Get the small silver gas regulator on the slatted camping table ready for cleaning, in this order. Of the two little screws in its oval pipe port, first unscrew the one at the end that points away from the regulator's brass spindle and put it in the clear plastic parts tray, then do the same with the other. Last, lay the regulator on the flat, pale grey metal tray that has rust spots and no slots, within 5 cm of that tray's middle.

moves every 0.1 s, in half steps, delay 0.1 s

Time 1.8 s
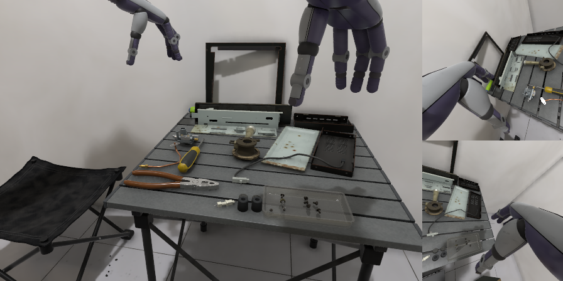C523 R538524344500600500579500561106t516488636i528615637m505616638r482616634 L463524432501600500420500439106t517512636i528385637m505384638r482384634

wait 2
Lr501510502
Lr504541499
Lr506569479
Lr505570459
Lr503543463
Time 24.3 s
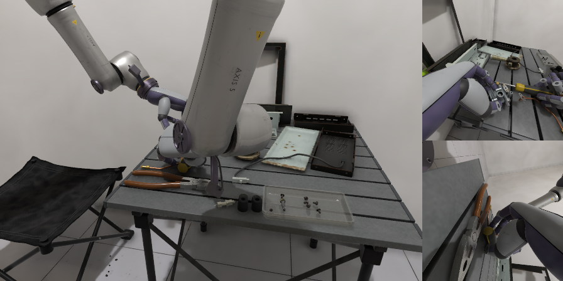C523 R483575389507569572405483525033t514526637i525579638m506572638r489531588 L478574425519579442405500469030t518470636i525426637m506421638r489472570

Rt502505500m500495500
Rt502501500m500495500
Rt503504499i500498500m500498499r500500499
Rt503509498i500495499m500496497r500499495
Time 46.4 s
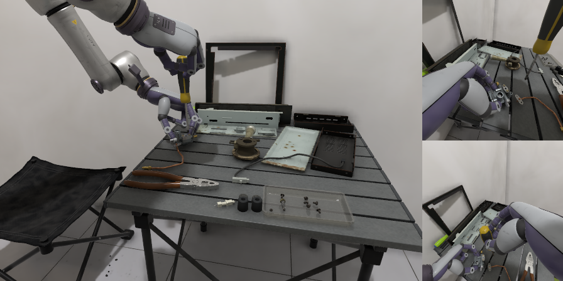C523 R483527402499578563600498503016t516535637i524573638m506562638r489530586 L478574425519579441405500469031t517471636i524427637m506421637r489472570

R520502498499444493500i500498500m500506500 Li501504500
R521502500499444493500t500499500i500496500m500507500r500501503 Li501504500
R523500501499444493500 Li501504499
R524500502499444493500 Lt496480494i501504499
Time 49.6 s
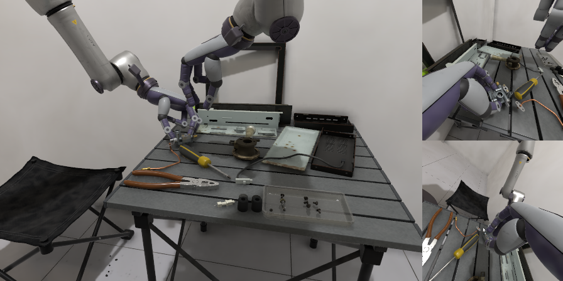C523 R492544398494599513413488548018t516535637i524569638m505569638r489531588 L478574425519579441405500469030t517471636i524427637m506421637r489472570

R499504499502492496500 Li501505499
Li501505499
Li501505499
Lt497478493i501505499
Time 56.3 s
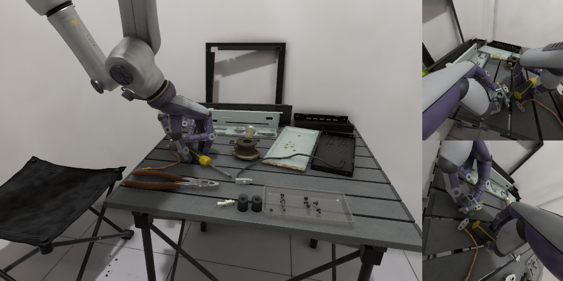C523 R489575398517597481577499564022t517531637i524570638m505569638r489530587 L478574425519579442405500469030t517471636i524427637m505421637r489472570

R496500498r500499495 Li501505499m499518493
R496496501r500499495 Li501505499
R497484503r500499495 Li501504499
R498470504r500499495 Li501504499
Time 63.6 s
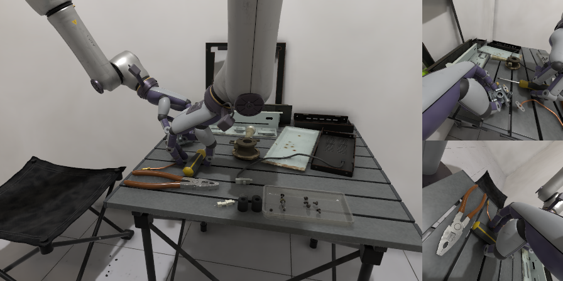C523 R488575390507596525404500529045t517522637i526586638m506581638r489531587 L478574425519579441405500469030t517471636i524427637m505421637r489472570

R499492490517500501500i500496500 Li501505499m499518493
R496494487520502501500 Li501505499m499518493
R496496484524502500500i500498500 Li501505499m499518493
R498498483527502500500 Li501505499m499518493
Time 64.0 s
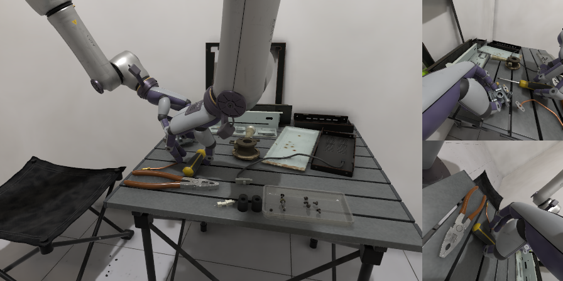C523 R488573389507593537405495530045t516521637i525583638m506582638r489531588 L478574425519579441405500469030t517471636i524427637m505421637r489472570

R497498481530502500500i500499500 Lt497480494i501505499m499518493
R497498481533502500500 Li501505499m499518493
R495500480533502500500 Li501505499m499518493
R495500483533502500500 Li501505499m499518493
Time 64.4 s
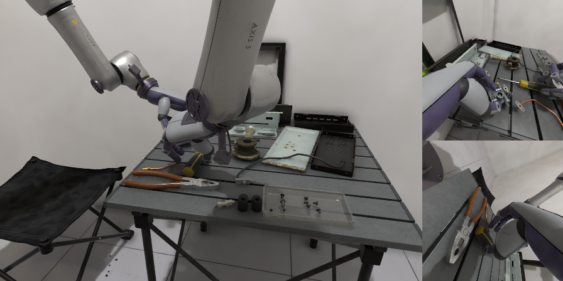C523 R487572385508582556405488530044t516521637i525582638m506582638r489531588 L478574425519579441405500469030t517471636i524427637m505421637r489472570

R496498487526502498500 Lt498479494i501505499m499518493
R499498490516502499500 Li501505499m499518493
R499500496 Li501505499m499518493
R500502500503500500500 Li501505499m499518493
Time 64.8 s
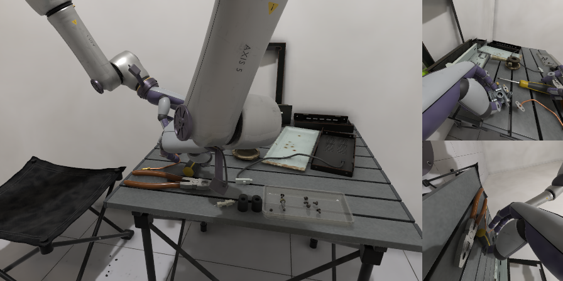C523 R487571383509570571406483529044t516521637i525582638m506582638r489531588 L478574425519579441405500469030t517471636i524427637m505421637r489472570

Li501505499m499517494
Lt497480494i501505499m499517494
R501502501 Li501505499m499517494
R501504504 Li501505499m499517494
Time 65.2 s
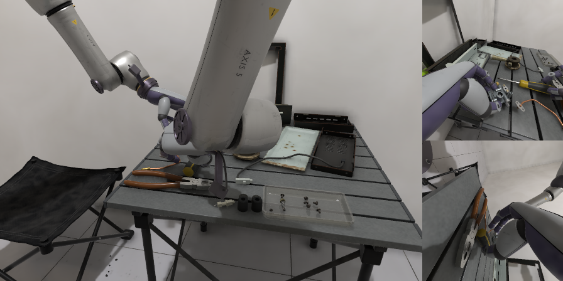C523 R487571383509569572406483529044t516521637i525582638m505582638r489531588 L478574425519579442405500469030t517471636i524427637m506421637r489472570

R502510509500498500500 Li501505499m499517493
R504514510 Li501505499m499517493
R504516507 Li501505499m499518494
R501516501 Lt497479494i501505499m499518494
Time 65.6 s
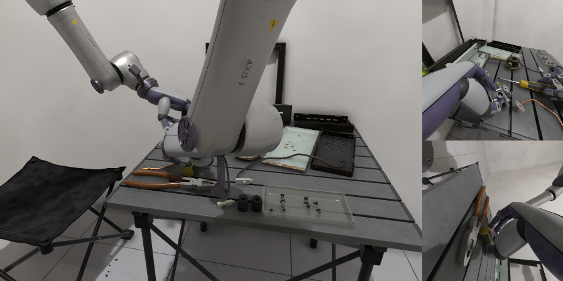C523 R487573385509569572405483528044t516521637i525582638m505582638r489531588 L478574425519579442405500469030t517471636i524427637m505421637r489472570

R500514500 Li501505499m499518494
R501512501 Li501505499m499518493
Lt497480494i501505499m499517493
R499508501t504498500 Li501505499m499517494
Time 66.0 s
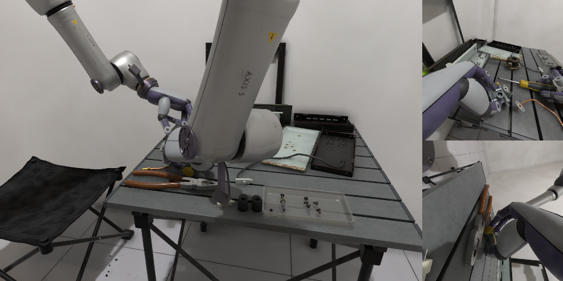C523 R487575385509569572405483528042t513523636i525582638m505582638r489531588 L478574425519579442405500469030t517471636i524427637m505421637r489472570

Rt505498500 Lt497481495i501504499m499517494
Rt506497501 Li501504499m499517494
Rt507497501 Li501504499m499517494
Rt505503501i499495500m500496500 Li501504499m499517494
Rt504503501 Li501504499m499517494
Rt504504501i499495500m500496501 Li501504499m499517494
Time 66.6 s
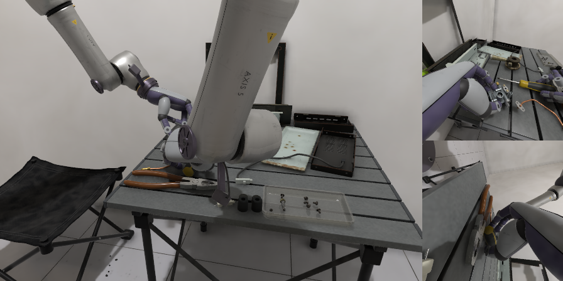C523 R487576385509569572405484528040t513523636i525579638m506580638r489531588 L478574425519579442405500469031t517471636i524427637m506421637r489472570

Rt504504500i499494500m500496500 Li501504499m499517494
Rt504505500m500495500 Li501504499m499517494
Rt504506500i499494500m500494500 Li501504499
Ri499493499m500495500 Lt497480494i501504499
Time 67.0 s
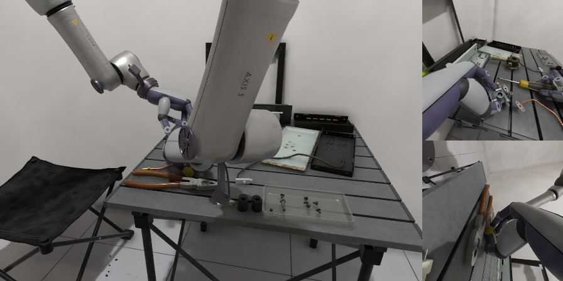C523 R487576385509569572405483528031t513527637i525575638m505575638r489531588 L478574425519579442405500469031t517471636i524427637m505421637r489472570

Rt503505500i499492499m500495500 Li501504499
Rt503505500i499492499m500495500 Li501505499m499517493
Rt503505500i499493499m500495500 Lt497479494i501505499m499517493
Rt503500500i499492499m500500499 Li501505499m499518493
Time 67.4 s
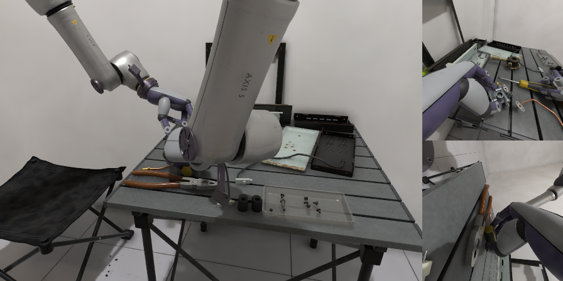C523 R487575385508569572406482528023t514530637i524571639m506569638r489531588 L478574425519579442405500469031t517471636i524427637m506421637r489472570

R501504499i499494499m500501499 Li501505499
R501496499t503506499m500496499 Li501505499
R501486499t503512497i500494498m500493498r500499495 Li501505499
R499472501t502515496i500495498m500493498 Li501505499m499517494
R500458503t501512497i500496498m500495498r500499495 Li501505499m499517494
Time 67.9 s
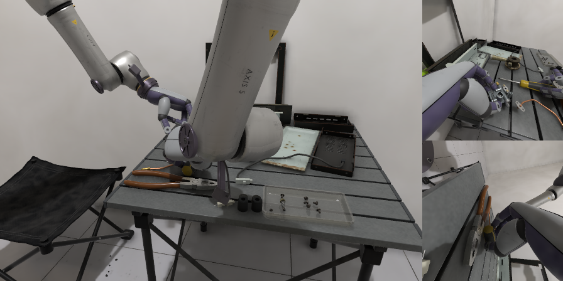C523 R487574384509569572406483528021t516531637i524568638m505568638r489531587 L478574425519579442405500469030t517471636i524427637m505421637r489472570

R501448501t500510498r500499495 Li501505499m499517494
R503438503r500499495 Li501505499m499517493
R501426504t499511498i500494499m500494498r500499495 Li501505499m499517493
R500424506497498500500t500513497r500499495 Li501505499m499517493
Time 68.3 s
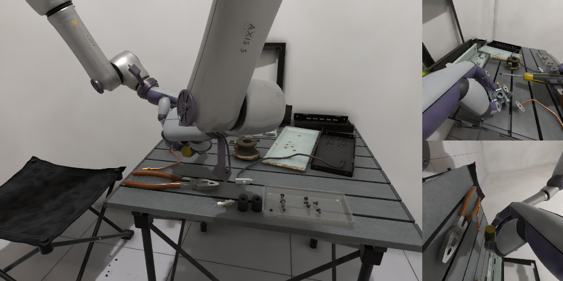C523 R487563385509569572406483528020t516532637i524569638m506568638r489529580 L478574425519579442405500469030t517471636i524427637m506421637r489472570

R502422509492498497500t500514496i500493498m500493497r500499495 Li501505499m499517494
R504428510485498492500r500500495 Li501505499m499517494
R502432511476498489500t500514496r500500495 Li501505499m499517494
R502442511475500488500 Li501505499m499517494
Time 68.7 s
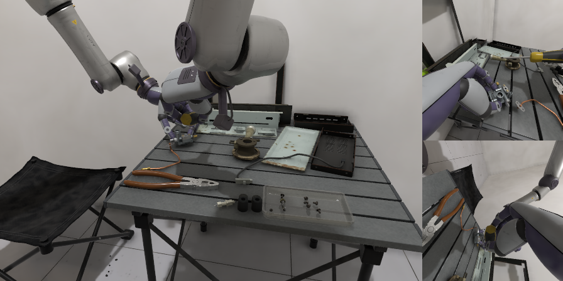C523 R488546386510573567405488528020t515532637i524569638m505568638r489528574 L478574425519579441405500469030t517471636i524427637m506421637r489472570

R502454511479500489500 Lt497480494i501505499m499517494
R502472509486498494500 Li501505499m499517493
R501486504 Li501504499m499517494
R501498501499500499500 Li501504499m499517494
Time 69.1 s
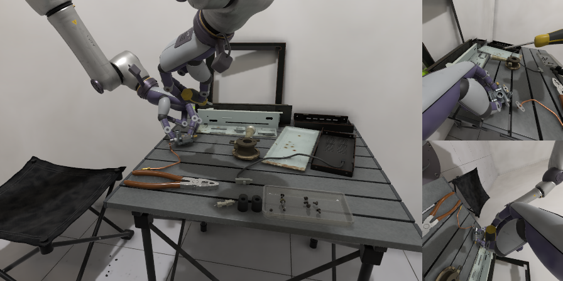C523 R489537388516582555404499528020t515532637i524569638m505568638r489528571 L478574425519579442405500469031t517471636i524427637m506421637r489472570

Li501505499m499517494
R500500500t499513496 Li501505499m499517494
R500500500499502501500t499510497i500495498m500494497 Li501505499m499517493
R499498501497506503500t498508498i500496499m500495498 Li501505499m499517494
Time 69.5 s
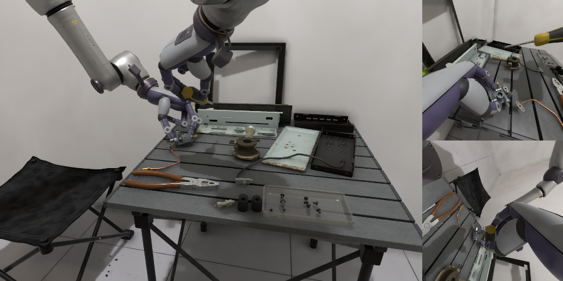C523 R489537388516582554404500528020t515532637i524569638m506568638r489528571 L478574425519579442405500469031t517471636i524427637m506421637r489472570

R500498503494510505500t500507498i500497499m500496498 Li501505499m499517494
R501496504490514507500t500506499i500498500r500500501 Li501505499m499517494
R501496504487516506500t501505499m500497499r500500502 Li501505499m499517494
R500496506487518506500r500500504 Li501504499m499517494
